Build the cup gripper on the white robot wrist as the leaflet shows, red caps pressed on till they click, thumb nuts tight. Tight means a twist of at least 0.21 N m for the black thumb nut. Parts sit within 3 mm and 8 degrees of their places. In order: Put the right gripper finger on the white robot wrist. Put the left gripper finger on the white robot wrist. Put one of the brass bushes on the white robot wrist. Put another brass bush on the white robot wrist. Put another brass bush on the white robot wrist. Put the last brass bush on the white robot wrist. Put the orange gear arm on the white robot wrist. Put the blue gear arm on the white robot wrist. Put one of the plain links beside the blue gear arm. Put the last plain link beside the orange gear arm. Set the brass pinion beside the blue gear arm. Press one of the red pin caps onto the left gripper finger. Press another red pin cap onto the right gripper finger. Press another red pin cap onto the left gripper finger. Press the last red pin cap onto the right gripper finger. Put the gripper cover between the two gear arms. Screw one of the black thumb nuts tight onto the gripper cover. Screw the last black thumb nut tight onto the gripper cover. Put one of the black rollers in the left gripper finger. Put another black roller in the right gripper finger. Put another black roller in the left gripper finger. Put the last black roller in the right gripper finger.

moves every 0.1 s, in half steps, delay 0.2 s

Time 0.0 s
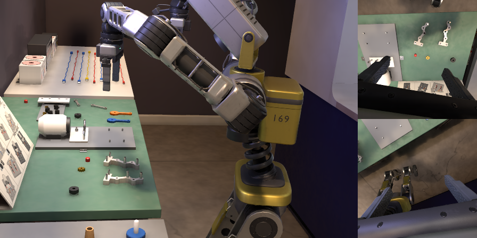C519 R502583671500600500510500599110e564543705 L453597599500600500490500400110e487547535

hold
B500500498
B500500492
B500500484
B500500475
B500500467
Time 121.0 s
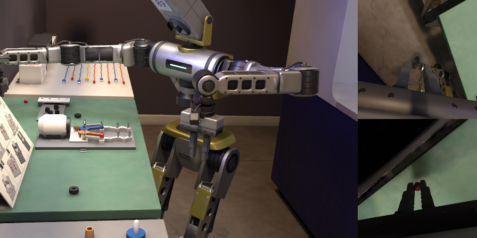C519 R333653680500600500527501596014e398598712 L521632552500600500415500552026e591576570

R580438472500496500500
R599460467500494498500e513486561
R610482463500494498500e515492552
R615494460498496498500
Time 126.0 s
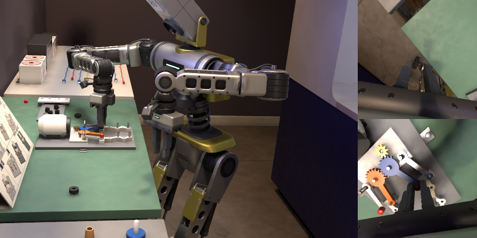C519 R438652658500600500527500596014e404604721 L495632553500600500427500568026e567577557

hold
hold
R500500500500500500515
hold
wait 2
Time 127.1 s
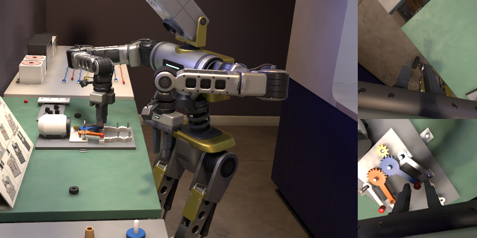C519 R438650658500600500527500596029e404604721 L495632553500600500427500568026e567577557

R456446494
R426450491
R405464487
R393478485
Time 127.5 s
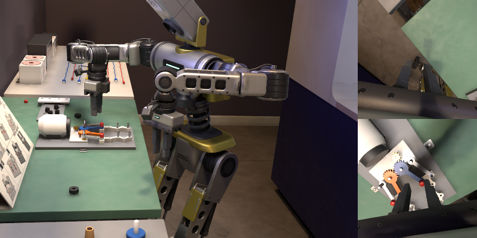C519 R431639657500600500527500596029e403599721 L495632553500600500427500568026e567577557

R387490484
R383498483
R383502483
R385502485
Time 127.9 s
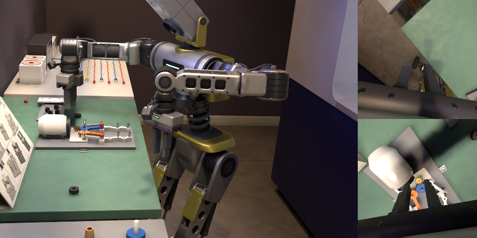C519 R407635653501600500527499596029e403596723 L495632553500600500427500568026e567577557

R383502485
R385504483
R389518482
R395538483
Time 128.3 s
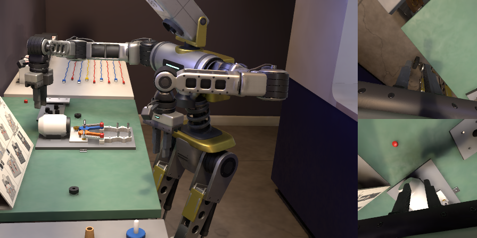C519 R381635650501600500527499596029e403596718 L495632553500600500427500568026e567577557

R421564488
R450580493
R474576495
R491560496
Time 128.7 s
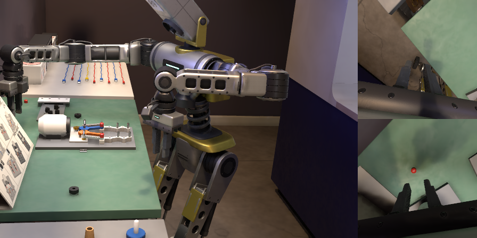C519 R361645647501600500527499596029e403597706 L495632553500600500427500568026e567577557

R496534497
hold
hold
hold
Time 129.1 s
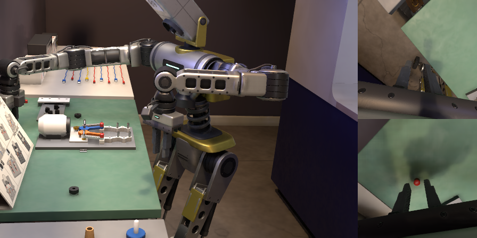C519 R359656646500600500527500596029e404601703 L495632553500600500427500568026e567577557

R502510500
R502520500
R500526500
R500524500
R500516500
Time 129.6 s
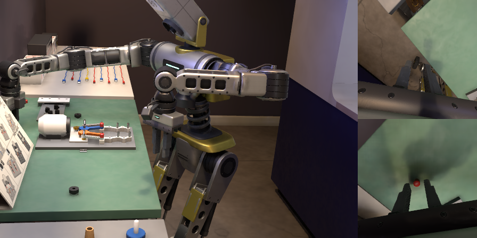C519 R359658647500600500527500596029e404602703 L495632553500600500427500568026e567577557

hold
hold
hold
R500500500500500500477
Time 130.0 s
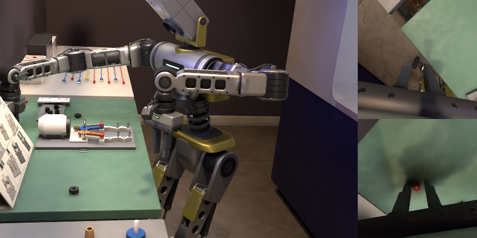C519 R359661647500600500527500596029e404604703 L495632553500600500427500568026e567577557

hold
hold
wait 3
R500494500
R500482500
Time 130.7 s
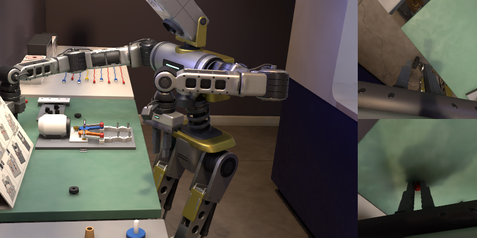C519 R359661647500600500527500596014e404604703 L495632553500600500427500568026e567577557

R500466500
R500452500
R508434499
R521414498
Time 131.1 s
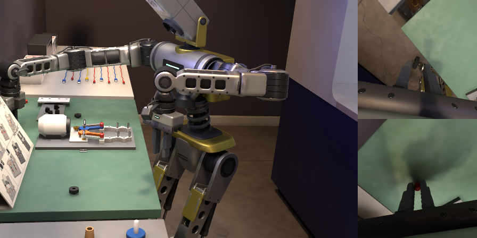C519 R359656647500600500527500596014e404602703 L495632553500600500427500568026e567577557

R545410496
R581426492
R608454489
R620478489
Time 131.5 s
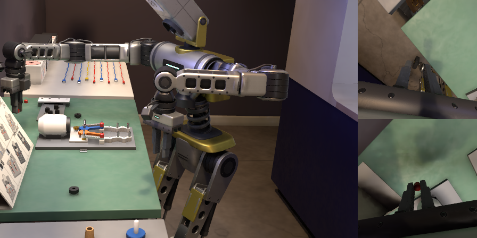C519 R367638646499600500527500596014e403595706 L495632553500600500427500568026e567577557

R626492488e500502522
R628500487e500502510
R628502487e499490496
R626502486e500484488
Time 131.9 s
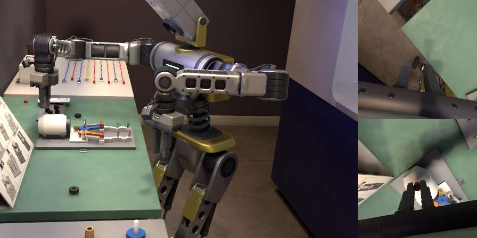C519 R393633643499600500527500596014e402594713 L495632553500600500427500568026e567577557

R626504488
R628508489
R618524489
R599550490
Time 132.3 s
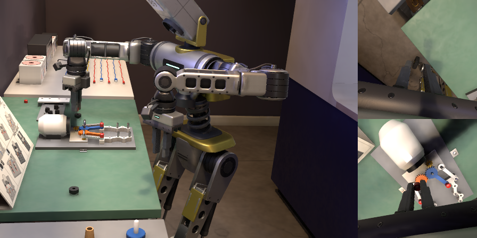C519 R421633641499600500527500596014e402592710 L495632553500600500427500568026e567576557

R569566492
R536564494
R513546498
R504520501
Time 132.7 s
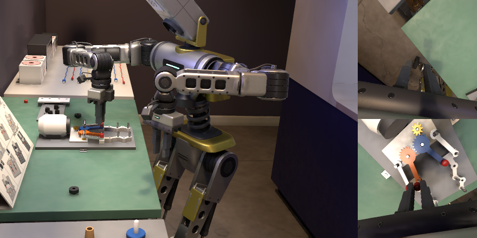C519 R440644639500600501527499596014e404597701 L495632553500600500427500568026e567577557

hold
hold
hold
R500504498
R500508498
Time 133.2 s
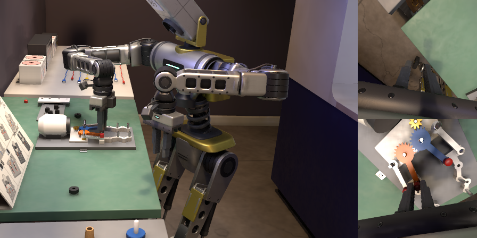C519 R441649639500600500527500596014e404600700 L495632553500600500427500568026e567577557

R500512500
R498514500
R500516500
R500516500
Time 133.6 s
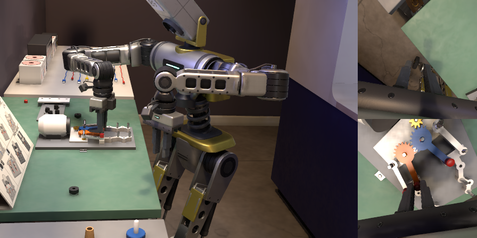C519 R441650639500600500527500596014e404601700 L495632553500600500427500568026e567577557

R500514500
R500516500
hold
hold
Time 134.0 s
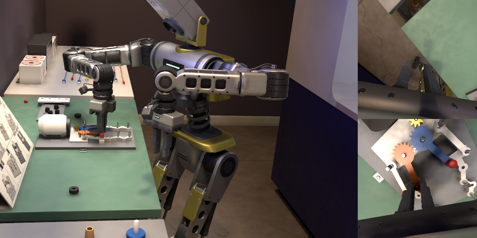C519 R441652639500600500527500596014e404602701 L495632553500600500427500568026e567577557

R500508500
R500502500
hold
R500500500
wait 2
R500500500500500500515
R500500500500500500506
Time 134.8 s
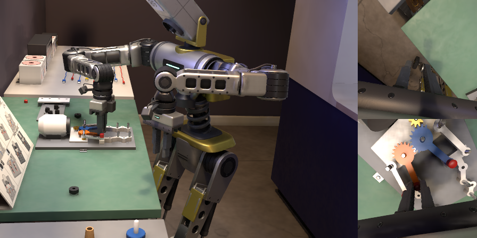C519 R441652639500600500527500596014e404602701 L495632553500600500427500568026e567577557

hold
hold
hold
hold
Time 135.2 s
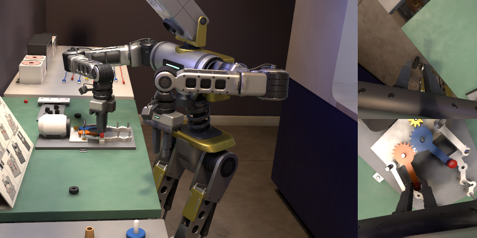C519 R441652639500600500527500596020e404602701 L495632553500600500427500568026e567577557

R500494500
R500482500
R493472507
R480468523500502500500
R460472544
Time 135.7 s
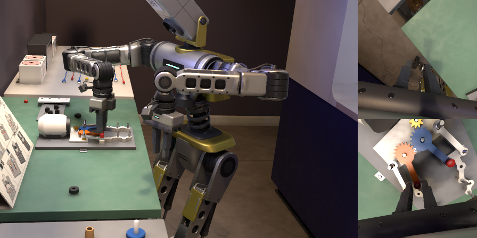C519 R441650639500600500527500596020e404601700 L495632553500600500427500568026e567577557

R438480564500504500500
R425490578500504500500
R418496585500504500500
R415498588500504500500
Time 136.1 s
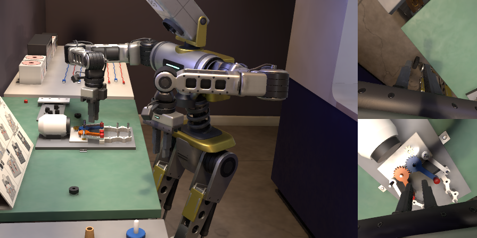C519 R430644650500600500529500596020e403598713 L495632553500600500427500568026e567577557

R415500590502504500500
R415500588502504500500
R415500588500504500500
R415500588500504500500
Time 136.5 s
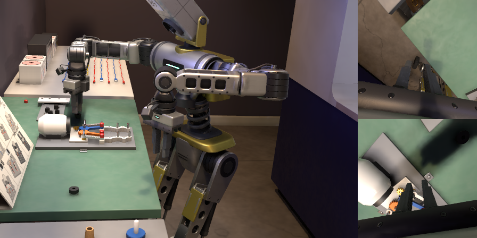C519 R411644670500600500532500595020e407597739 L495632553500600500427500568026e567577557

R415500588502504500500
R415500588502504500500
R415500588500504500500
R415500588500506502500
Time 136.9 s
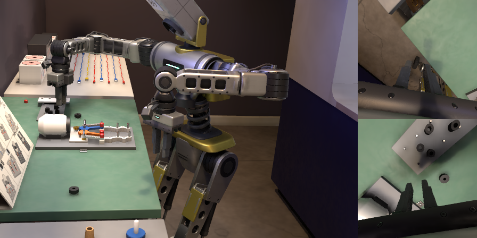C519 R392644690501600500535500594020e415595756 L495632553500600500427500568026e567577557

R415500588
R415500588502504500500
R413500588502504500500
R413500586502504502500
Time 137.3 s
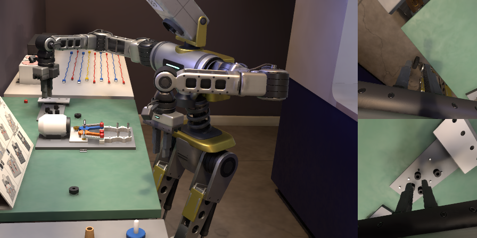C519 R372644709500600500538500592020e421594762 L495632553500600500427500568026e567577557

R413502586502504502500
R418514581500504502500e478500474 Le500502500
R428532572500504502500
R445546555
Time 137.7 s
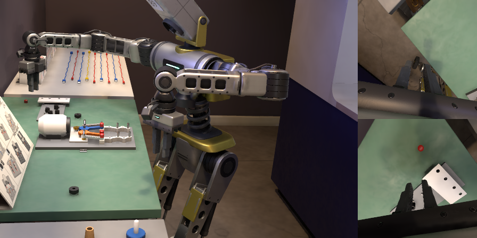C519 R353644729501600500542500591020e419594760 L495632553500600500427500568026e567577557

R468556529502502500500
R486542510
R496520499
hold
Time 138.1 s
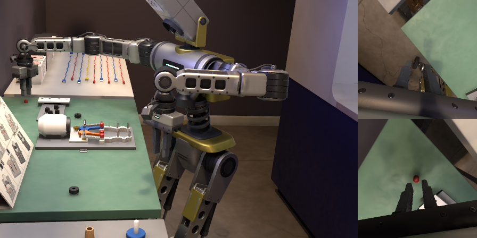C519 R343654739501600500544500590020e414596754 L495632553500600500427500568026e567577557

hold
hold
hold
hold
R498500498
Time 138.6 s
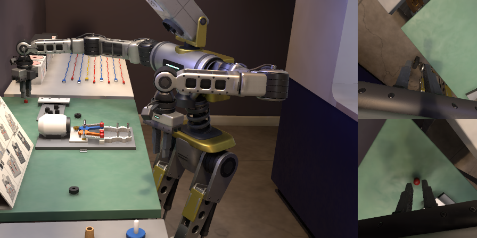C519 R343656739500600500544500590020e414597753 L495632553500600500427500568026e567577557

hold
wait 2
R500510500500500500509
R500520500
R500524500
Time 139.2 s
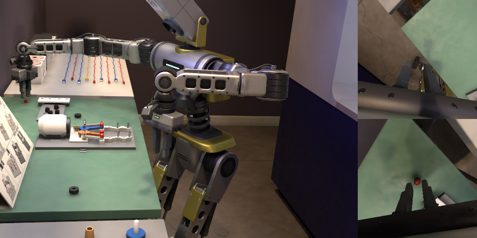C519 R343656739500600500544500590020e414597753 L495632553500600500427500568026e567577557

R502524500
R500516500
hold
R500500500
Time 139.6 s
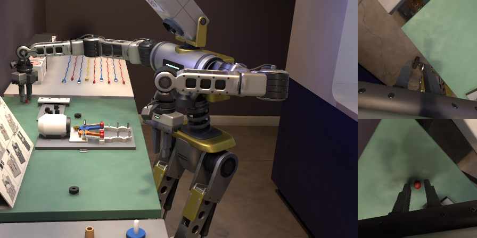C519 R343661739500600500544500590029e414598752 L495632553500600500427500568026e567577557

hold
R500500500500500500478
R500500500
hold
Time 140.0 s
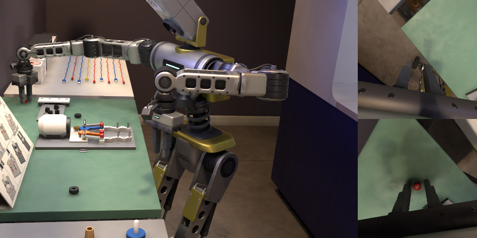C519 R343661739500600500544500590024e413598752 L495632553500600500427500568026e567577557

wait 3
R500498500
R500488500
R500476500
R505460497
R512448488
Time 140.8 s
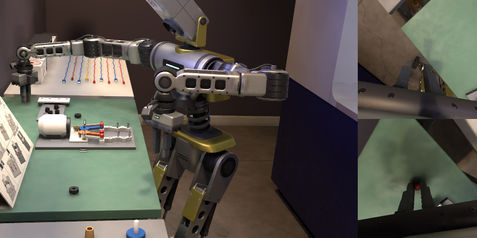C519 R343660739500600500544500590014e414598752 L495632553500600500427500568026e567577557

R532440469500498500500
R552440448500496500500
R571456432
R584476418500498498500
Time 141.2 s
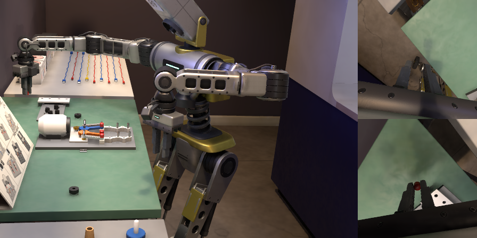C519 R347649736500600500543500590014e416595756 L495632553500600500427500568026e567577557

R589490412500496498500
R589498412
R591502413498498498500
R591502411498496498500
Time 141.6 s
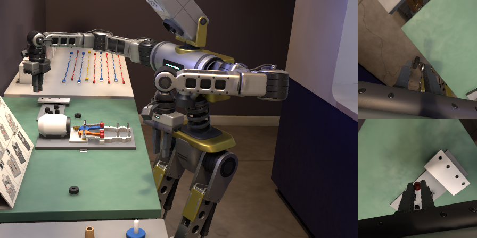C519 R364642719499600501541500591014e421593763 L495632553500600500427500568026e567577557

R589502410
R589502410498498498500e476502475
R591502411498498498500e470500464
R591500411498496498500
